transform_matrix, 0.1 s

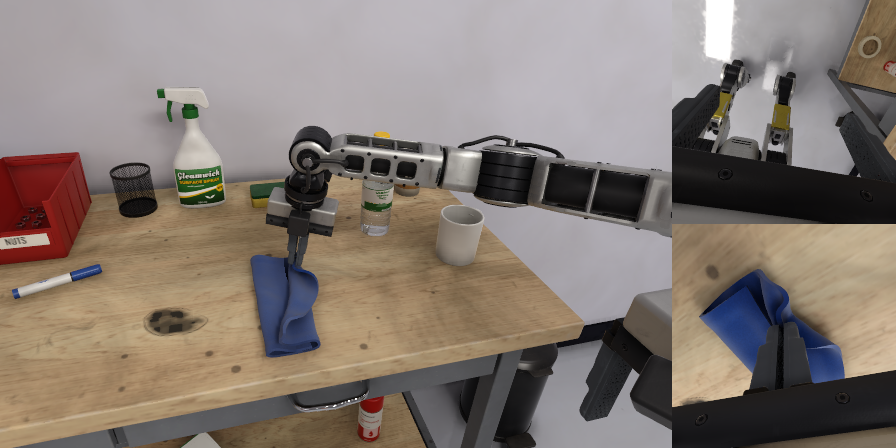R 493 -606 947, 12 -9 -99, -93 35 -15, 3. L 335 -66 1111, 0 0 -100, 0 -100 0, 110. Camera 596 43 1407, -22 -83 -51, -97 25 2
right matrix: -0.356 -0.927 0.121 0.493 -0.933 0.346 -0.094 -0.606 0.045 -0.147 -0.988 0.947; gripper: 0.003
left matrix: 1.000 0.000 0.001 0.335 0.000 -1.000 0.000 -0.066 0.001 0.000 -1.000 1.111; gripper: 0.110

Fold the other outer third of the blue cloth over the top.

right matrix: -0.589 -0.782 0.205 0.524 -0.808 0.566 -0.165 -0.614 0.013 -0.263 -0.965 0.950
left matrix: 1.000 0.000 0.001 0.335 0.000 -1.000 0.000 -0.065 0.001 0.000 -1.000 1.111
